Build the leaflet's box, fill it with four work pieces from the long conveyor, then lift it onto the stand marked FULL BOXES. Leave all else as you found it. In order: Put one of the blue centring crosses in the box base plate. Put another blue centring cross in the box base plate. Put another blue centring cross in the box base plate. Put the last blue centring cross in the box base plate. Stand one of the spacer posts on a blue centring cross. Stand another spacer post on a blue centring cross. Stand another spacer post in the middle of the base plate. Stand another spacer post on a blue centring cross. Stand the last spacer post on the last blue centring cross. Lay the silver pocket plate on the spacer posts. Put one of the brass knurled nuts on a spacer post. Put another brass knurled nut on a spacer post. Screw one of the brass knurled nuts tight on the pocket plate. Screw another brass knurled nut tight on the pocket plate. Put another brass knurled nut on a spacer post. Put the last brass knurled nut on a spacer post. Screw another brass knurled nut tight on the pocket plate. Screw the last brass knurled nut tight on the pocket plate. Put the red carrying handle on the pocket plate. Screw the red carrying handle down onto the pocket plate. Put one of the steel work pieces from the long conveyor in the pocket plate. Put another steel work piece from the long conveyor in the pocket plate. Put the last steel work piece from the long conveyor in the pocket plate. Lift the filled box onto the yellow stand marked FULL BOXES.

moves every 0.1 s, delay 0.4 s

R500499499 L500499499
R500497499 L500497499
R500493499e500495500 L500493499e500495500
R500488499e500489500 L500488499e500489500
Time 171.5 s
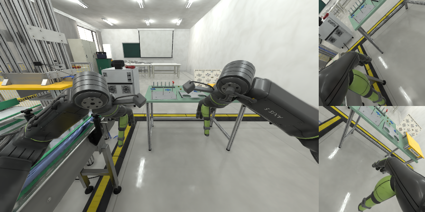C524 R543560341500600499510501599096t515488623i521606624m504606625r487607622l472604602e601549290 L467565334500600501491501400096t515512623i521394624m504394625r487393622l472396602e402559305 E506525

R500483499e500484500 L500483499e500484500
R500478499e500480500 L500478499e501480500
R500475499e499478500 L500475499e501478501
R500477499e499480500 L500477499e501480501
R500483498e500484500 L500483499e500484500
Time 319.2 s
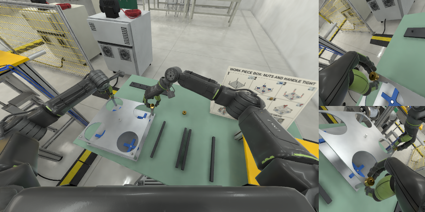C552 R489620349499600499401499490022t515528624i524566625m506565625r490541565l479539559e573575310 L422620368501600502567500426023t516472624i524435625m506435625r490459566l479461559e391581288 E500552

R500499499501541500500t503525491i498486496m499486495r500500497l501500497e509509494 L501499498501549500500t501483494i499509496m499511496r500500497l500500497e479486479
R500499500501542500500t504525490i498487496m499486495l501500497 L501499499500548500500t501484495
R501498500500544500500r500500497l501501497 L501498498500544500500t501485495i498509497m500511496r500500497l501500497
R501498500500547500500t503523491i499490497m500489495r500500497l501500497 L501498499501542499500t501485495r500500497
R501498500500550500500t502521492i499491497l500500498 L501498499501541499500l501499498
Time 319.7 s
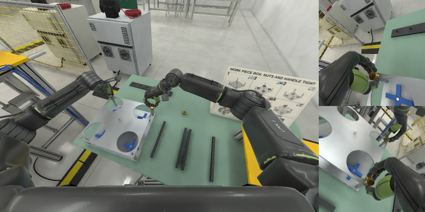C552 R489620348500600498407500537017t514532623i524564625m506564625r490541565l479539558e580577308 L422620368500600501516501401018t516468623i524437626m506435626r490460566l479461559e381575279 E500552

R501498500500552500500t501518494i499492498m500491497r500500498l500500498 L501498499501541499500t501487496i499508498m500509497r500500498l500500498
R501498500500553499500t500508498i499497499m500496499r500501500l500501500 L501498499501543500500t500495499i500503499m500504499r500499500l500500499
R501498500500553499500t500499500i500501500m500501500r500500501l500500501e452506504 L501498499501545500500t500501500i500499500m500499500r500500501l500501501
R501498500500536499500t501498500i500503500m499503500 L501498499501532500500t500502500i500497500m500497500
R501498499500515499500t501498500i500504500m499504500r500500501 L502498499501513500500t500503500i500496500m500496500r500500501
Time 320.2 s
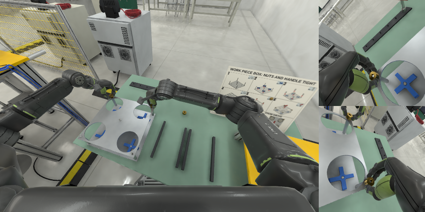C552 R489621348499600498459501591016t515532624i524563625m506563625r490540561l479539554e574581308 L422620368500600501447501415016t516468623i523438625m506436626r490460561l479460555e380573278 E500552

R502499499500503499500i500502500m500502500 L502498499500503500500
R501499499
hold
hold
hold
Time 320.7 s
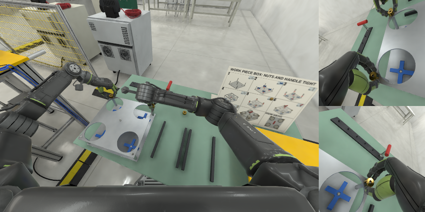C552 R489621348498600499529502596022t515528624i524565625m505566625r490540561l479539555e557584309 L422620367501600501408501460022t516471624i524435625m506433626r490460562l479461555e387574286 E500552

R501499499500480500500 L501499499500480501500
R501500499500459501500 L501499499500462501500
R503499499501451501500t500499500i500501500m500501500r500500502l500500502e544492497 L502498498500457500500
R503499499501451501500t499499500 L503498498500459499500t499501500i500499500r500500502l500500502
R502500499500451501500 L502499499500460499500t499502500m500500499l500500503
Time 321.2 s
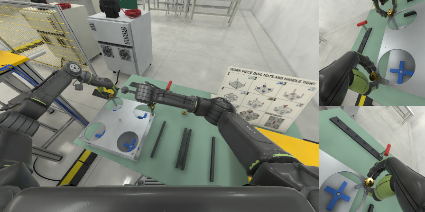C552 R489621348499600499529501596024t516528624i524566625m506567625r491541561l479539555e556584309 L422620367501600501408502461025t516472624i524433625m506431626r490460562l479461555e387574287 E500552

R501500499500452501500t499499500i500501500r500500501l501500501 L501500500500460499500i500499500r500500502l500500502
R501499500500453501500t500499500r500500502l500500502 L501499500500458499500i500499500r500500502l500500502e505510502
R501499500500455501500t500499500 L501499500500454500500
R501498499500457502500t500499500i500501500r499500502l500500502 L501499500500450500500
R501498499500458502500t500502500i500500501m500498500 L500499501500448500500t500499500i500502500m500502500r500500501
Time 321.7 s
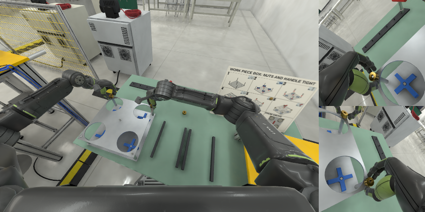C552 R489621348500600499441501581026t515527624i524567625m506568625r491541563l479539557e578579307 L422620368500600501465501406027t516473624i524433625m506432625r490460564l479461558e379573277 E500552

R501498500500456502500t500504500i500497500m500495500 L500499501499446500500t500497500i500505500m500504500
R500499499500455501500i500496500 L500499500499447500500i500505500m500504500
R500499499500481501500t500504500i500495500m500495500 L501499499499478501500t500497501i500505500m500504500
R500499498500518500500t500503500i500496500 L501499498499520501500t500499500i500501500m500500499
R501499497501539499500t500507498i499498499m500497499r500500499l500500499 L500499496500545501500t501491497i499504498m500504498r500500498l501500499e470488475
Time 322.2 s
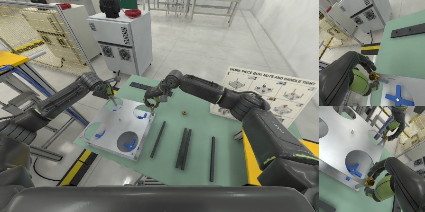C552 R489621349499600499401499512026t515527624i524568625m506567625r490541566l479539559e575576309 L422621368501600502551502414026t515474624i524433625m506433625r490460566l478461559e390581286 E500552

R501498497501542500500t502517494i498494497m500493496r500500497l500500497 L499498496500551501500t501481494i499508497m500508497r500500497l501500497e469485473
R500499498500541501500t504520493i498492497m500491495l501500497 L500499497500550501500t502477492i498510496m500510496e476486477
R500498499500540501500t504517495r500500497 L500498499500548500500t500478492i498511496m499511496r500500497l501500497
R500498499500542500500t504518494i499491497m500490496r500500497l501501498 L499498499500546500500t500480492r500500497
R499498499500546500500i499490497l501501498 L499498499501544500500t499479492i499511496m499512495r500500497l500499498
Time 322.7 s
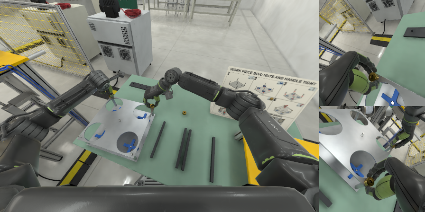C552 R488621348499600499401499514018t514530624i524563625m506563626r490541566l479539559e576576308 L422621368500600502550502414019t516471624i524439625m506436624r490460566l479461559e388581284 E500552

R499497499500549500500r500500497l500500498 L498498499501542499500t499481493i499511497m500511496r500500497l500500498
R499497499501551500500i499491498l500500498e467509506 L498498500501541499500t498482494i499510497m500510496l500500498
R498497499501552499500t502509497i499496499m499495498r500500499l500500499 L499498500501543500500t499491497i499505498m500505498r500500499l500500499
R498497500500552499500t500501500i499500500m499500500r500500501l500500501 L499498500501546501500t500499500i499500500m499500500r500500502l500500501
R499497500500529500500t500498500i500502500m500502500 L499498501500526500500t500502500i499498500m500498500r500500502
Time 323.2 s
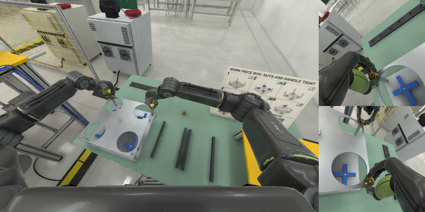C552 R489621348498600498447501585016t514532624i524563625m507562625r490540561l479540555e575579308 L422621368499600501459501409015t518468623i524439624m505437624r491460560l479460554e380574277 E500552

R500497499501488500500t501497500i500504500m501504500e509494501 L500498500500489499500t499503500i500497500m500497500
R501498499501460500500 L501498499500464499500m500497500
R502498498501451500500i500501500 L502497498500459499500
R502499499501450500500 L503498499500460499500
R502499500500451500500 L502499499500460499500
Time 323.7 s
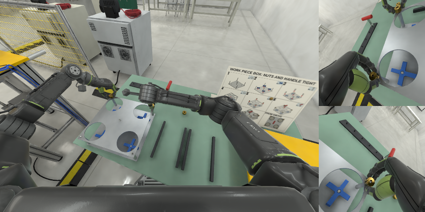C552 R488621348498600499518502598019t512529624i523564625m506563625r490540560l478540555e560582310 L422621368500600502413501450018t519470624i523437625m505436625r491460561l479461554e386575284 E500552

R502499500500454500500t500499500m500501500r500500501l501500501 L501499500500460499500
R501499500501456501500t500498500i500501500m500502500r500500502l501500502 L502499500499457500500t499501500i500499500r500500502l500500502
R501499500501458502500l501499502 L502499500499454500500t498502500i500498500m501499500l500500503
R502499500500459501500r500500502l500500502 L501498500500451500500t498503501i500497501m501498501r499499503l500500503
R501498500500459501500t501504500i500497500m499495500r500500504l500499503 L501499500500449500500t498498501i500503501m501503501r499500504l500500504
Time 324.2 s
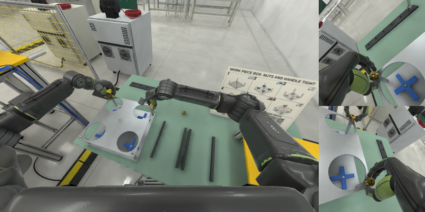C552 R488621348499600498433501574024t514528624i524566625m507566625r490540561l478540555e579576308 L422621368500600502473502404023t518472623i524435625m505434625r491460561l479461554e379574276 E500552

R500498500500457501500m499495500r500500503 L501499500500448500500e533510532
R500498499500463501500i500497500m500495500 L501498500499457500500t499495500i500505500m500505500
R500498499500495501500t500503500i500496500m500497500 L501498499499495501500t500496499i500503499m500502499
R501499498500528500500t500504499i500498500m500498499 L501499497500532501500t502489497i499505498m500505498r500499498l501500498
R502499497501542499500t501513496i499495498m500495497r500500497l501501498 L500499496500549501500t502483495i499507498m500508497r500500497
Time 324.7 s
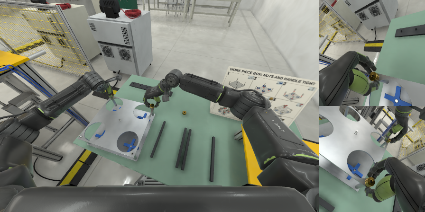C552 R488621349499600499401499513025t514527624i524567625m507567625r490540564l479539558e577575309 L422621368501600502550502413026t516474624i524433626m506433625r490460564l479461558e387580284 E500552

R501499497500542500500t503520493i498491497m499491496 L500498497500551501500i499506498m500508497l501500497
R500498499500541500500t504520493m499489495r500500497l501500497e507507495 L499498498500549500500t498485496i499508498m499509497r500500497l501500497e478485480
R500498499500541500500i498490496r500500497l500500497 L499498498500547500500t498487496i499507498r500500497
R500498499500544500500t504520493i498488496m500488495r500500497 L499498499501545500500t497488496i499506498m500508497r500500497l500500498
R500498499500546500500i499489497m500489496r500500497l500500498 L499498499501542500500t497491497i499505498m500506497r500500497l500500498
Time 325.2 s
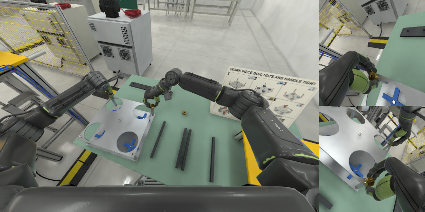C552 R488621349499600499402499519018t514531623i524564625m506563625r490540565l479539559e578574309 L422621368500600502544502410016t517468624i524439625m506437625r490460565l479461558e386579283 E500552

R500497499501548500500t504519494r500500497l501501498 L498498499501540500500t496492498i499504499m500505498l500500498
R500497499501548499500t504517494i499491497m500491496l500500498 L498498500501539500500t497493498i499503499m500505498r500500498
R499497499500549499500t501508498i499496499m500496498r500501500l500500499e459508505 L498498501501541500500t499497499i500502499m500502499r500500499
R499497500500549500500t499500500i499501500m500501500r500500502l500499502 L498498501500544500500t500501500i500500499m500499500r500500501l500500501
R499497499500537499500t500498500i499503500m500502500l500500502 L499498501501534500500t500502500i500498500m500498500
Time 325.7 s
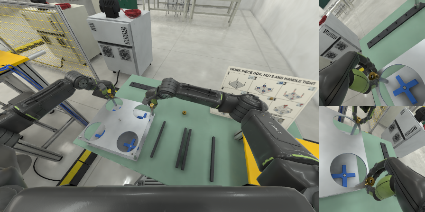C552 R488621348498600498445501583016t514532623i523563625m506562625r490540560l479539555e577578308 L422621368500600501461501408015t517469624i524440625m506437625r490460560l479461555e379573277 E500552

R500497499500518499500t501497500i500504500m500503500 L501498500501517500500t499504500i500497500m500496500
Ri500502500 L501497499t499504500i500497500m500496500
hold
Rm500502500 Lt500501500
Rt500499500i500501500r500500502l500500502 Lt499500500i500498500r500500502l500500502
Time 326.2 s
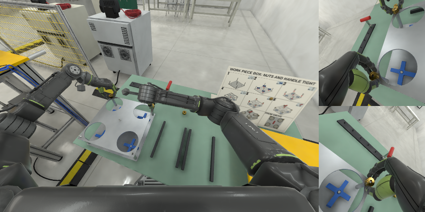C552 R488621348498600499527502596021t513529624i523565625m506565625r490540561l479539555e557584309 L422621368500600502409501458021t518471624i524437625m506435625r490461560l478460554e387575286 E500552

Rt501498500m500502500r500501503l501500503 Lt499501500r500499504l501500503
Rr500501503l501500504 L502499500t498501500l501500504
Rt501498501i500501500r500500502l500500502 Lr500499503l501501502
Rr500500502l500500502 Li499499500r500500502l500500502
Ll500500501
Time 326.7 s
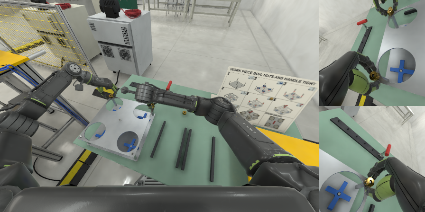C552 R488621348498600499529501596025t514527624i523567625m506567625r490540562l478539556e556584309 L422621368500600502408501460027t517474624i524433625m506432625r490461561l478461556e387574286 E500552

Lr500500501
R501499499500495500500 L501498498500495500500
R501500499500476500500e523494501 L501498498500478500500
R502500499501458500500r500499501 L501498498499462499500
R503498499501451501500 L502498498499458499500
R503498499500450501500 L502498499500459499500
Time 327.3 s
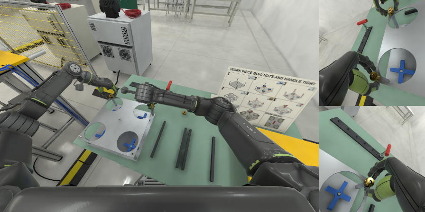C552 R488621348498600499528501596028t515525625i523568625m506568625r490541565l479539560e556584309 L422621368500600502409501459029t515475624i523432625m506432625r490460566l479461559e387575287 E500552

R502499499500451501500e531488496 L502499499500461499500
R501499500501452501500 L501500499500461499500
R501499500501454501500 L501499499500458499500
R502499500500457501500 L501499499499455500500
R502498500500459501500 L502498500499452500500
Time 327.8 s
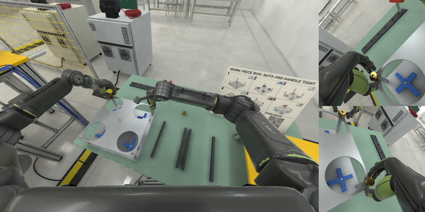C552 R488621348499600499452501588028t515525625i523568625m506568625r490540566l479539560e573580309 L422620368500600501454501411029t515475624i523432625m506432625r490460566l479461559e380573278 E500552

R502498500500460501500t500504500i500499500m500498500 L501498500500450500500t500498500i500501500m500502500e522509525
R501498500500458501500t500506500i500496500m500495500 L501498499500449500500t500495500i500503500m500505500
R500498500500455501500t500506500 L501498499499449500500m500505500
R500498499500478501500t500504500i500496500m500495500 L502499499499475500500t500496500i500503500m500505500
R501499498500514501500t500502499i500499500m500499500 L502499498499516501500t500497500i500503501m500500499
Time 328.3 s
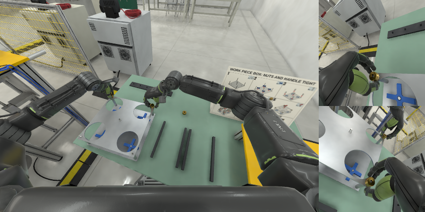C552 R489621349500600500403500525028t515525625i523568625m506568625r490540566l479539560e579575309 L422620368501600501534501406029t515475624i523432625m506432625r490460566l479461559e383576281 E500552

R502499498500537500500t500510497i500497499m500497499r500501498l500500498 L501499496500543501500t500501500i500503500m500500499
R501499498500542500500t501514495i499495498m500496497r500500497 L500499496500550501500t500496499i500501500m500503499e471487473
R500498498500542500500t502514496i499494498m500494497l501500497e513504494 L500498498500550500500t500487496i500504498m500509497r500500498l500500498e476485476
R500498499500541500500t504515495i499493498m499493497r500500497 L501498499501549500500t501478493i499510497m500512496r500500497
R500498500501542500500t504517494i499491497m499491496r500500497l501501497 L502498499501546500500t501480493l501500497
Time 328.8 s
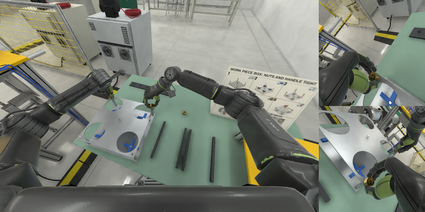C552 R489621348499600499400499500019t515530624i524565625m506564626r490540566l479539560e573575309 L422620368501600502561501420020t516470625i523436626m506435625r490460566l479461559e390579287 E500552

R500497499501545500500i499492498 L502498499501542499500r500500497
R500497499500547500500t504518494i498491497m500492497r499500497l500500498 L502498499501540499500t502483494r500500497l501499498
R500497500500548500500l500500498 L501498499501540500500t502485495i499508498m499509497r500500497l500500498
R499497500501550500500t503513496i499494498m500495498r500500498 L501498499501540500500t501489497i499505499m499507498
R499497500501551499500t500504499i500498500m500499500r500500501l500500501 L502498499501543500500t500497499i500502499m500502499r500500501l500500501
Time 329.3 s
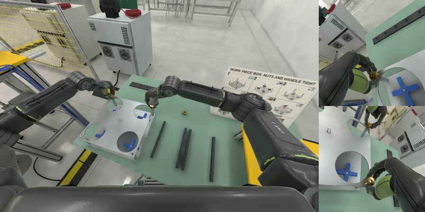C552 R489621348499600499429500570016t514532624i524564625m506562624r491540562l479540555e580577307 L422621367500600501476501403017t515468624i524436625m507437625r490460563l479461557e379573277 E500552

R500496500500543499500t500499500i501502500m500502500 L502498499501539500500t499501500i500499500m501498500
R500497500500509499500t500498500i500504500m500504500r500500502 L502498499501508500500t499503500i500496500m501496500
R501498499501472500500t501498499e524494500 L502498498500474500500t499503500i500495500m500495500
R503498499501454500500i500501500 L502498497499460500500i500497500m500496500
R503499499500450500500 L502498498499460500500
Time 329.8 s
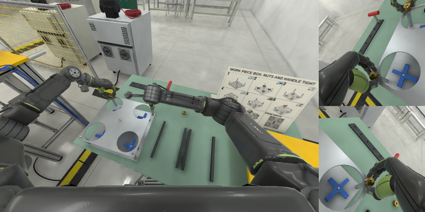C552 R488621348498600499511501599018t513531624i524564625m506563625r490540560l479540554e564583309 L422621368501600501416502446018t516470624i524436625m506437625r491460561l479460555e383574282 E500552

R501499499500450500500t501499500m500501500r500500501l501500501 L501499499500460500500t500501500r500500502l500500502
R501500500500451500500t501498500i500501500r500500502l500500502e523486498 L501500500500459499500t500502500e499505495
R501500500500453500500t501498501i500501501m500502501 L501499500500457499500r500500502
R501499500500456501500t500498501i500501501r500500502l500500502 L501498500499455500500r500500502l500500502
R501499499500458501500t500499501r500500502 L502498500499453500500
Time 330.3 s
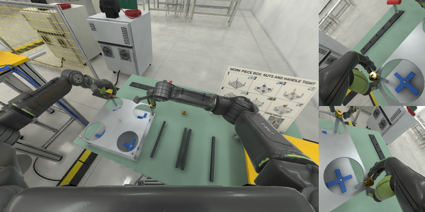C552 R488621349499600499455500589024t514528623i524567625m506566625r490540561l479540555e573581308 L422620368500600501451501413027t515473624i524432625m506432625r490460562l479460556e380572278 E500552

R502498500500459502500t500501500i500498500m500499500r500500503l500499502 L501498500500450500500t500499500i500501500m500501500r500500502l500501502
R501499499500457501500t500505500i500494500m500495500l500499502 L501498500500448500500t500495500i500505500m500505500
R500499499500454501500 L501498500499447500500
R500498499500477501500t500504500i500499500m500495500 L501499499499474500500t500496500i500505500m500505500e519504518
R501499499500515500500i499498499m500499499 L501499498499517501500t500499500i499500500m500501500
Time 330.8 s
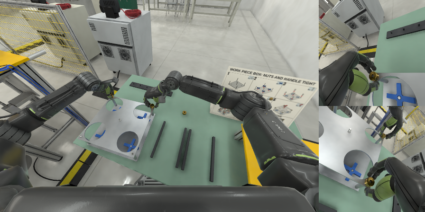C552 R489621349500600499404500527028t515525624i524568626m506568626r490540564l479540558e579576308 L422621368501600502532501405028t515475624i524432625m507432625r491460565l479460559e383577280 E500552

R502499498501539499500t501509497i499495498m500497498r500501498l501500498 L500499496500544501500t501490497i499504499m500505498r499500498l501499498
R501498497501543500500t502514495i498490497m500495497r500500497 L501499496500551501500t501481493i499508497m499508496r500500497l501500497
R500498498500541501500t502514495i498490497m500493497l501500497e513504494 L500499497500550501500t500480493i499509497m499510496r500500497l501500497e477486477
R500498499500541501500t503514496i498489497m500492497r500500497e504511495 L500498498501549500500t499483494i498510496m499512495r500500497l501500497
R500497500500543500500t504516495r500500497l501500497 L500498498501546500500t499484495i498509497m500511496r500500497
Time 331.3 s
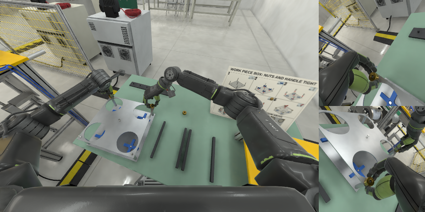C552 R488621348499600499400499502019t515530624i524565626m506563625r490540566l478539560e573576309 L422620368501600502559501419020t516471624i523437625m507436626r491460566l478461560e391580287 E500552

R500497500500546500500r500500497 L499498499501542500500r500500497l500500498
R500497499500547500500t503515495m500494498r500500497l500500498 L499498499501540500500t499484495r500500497l500500498
R500497499500548500500i499491497m500495498r499500497l500500498 L499498499501540500500t499485495i499508498m500510496l500500498
R500497500500549500500t502510497i499494498m500496498r500500499 L499498500501541500500t499490497i499505499m500507498
R500497500500550499500t501502500i500499500m500499500r500500501l500500501 L499498500501543500500t500498499i500501499m500502499r500500501l500500501
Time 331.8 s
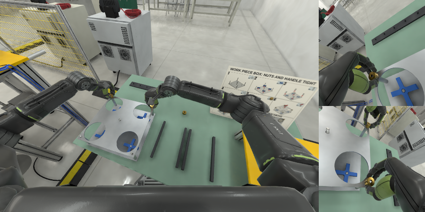C552 R488621348499600499430500572016t514531624i524563625m506562624r491540561l480539555e579578307 L422620367500600501475501403016t516468623i523438625m506436625r490460561l479461555e379574276 E500552

R500497499500546499500t500499500i500502500m500501500e456504503 L500497500501541500500t500502500i500499500m500499500
R500497499500528499500t500497500i500504500m500504500 L501497500501525499500t500503500i500497500m500497500
Rt501497500i500504500 L501497500500509499500t499503500i500497500m500497500
Rm500503500l501500500 Lm500497500
hold
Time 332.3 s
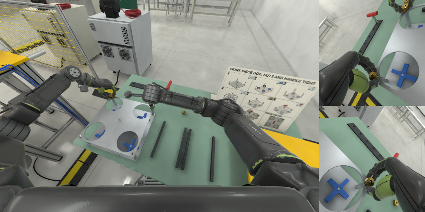C552 R488621349498600499513501599018t514530624i524563626m506563625r491539560l479539554e563585308 L422621367500600502415501447018t517469624i524437625m506435626r491460560l479461554e383574282 E500552

R501499498500495500500i500501500r500500502l500500502 L502499499500496500500t499502500i500499500r500500502l500500502
R501499499500477500500m500501500l500500503 L502499499500479500500i500499500l500500503
R501499499500460500500t501499500m500501500r500500502 L501499498500463500500r500500502
R502499499500452501500m500501500r500500502l500500502e542492497 L502498498500459500500t499501501r500500502
R502499499500450501500r500500502l500500502 L503498498500460500500t499501501i500499501r500500502l500500502
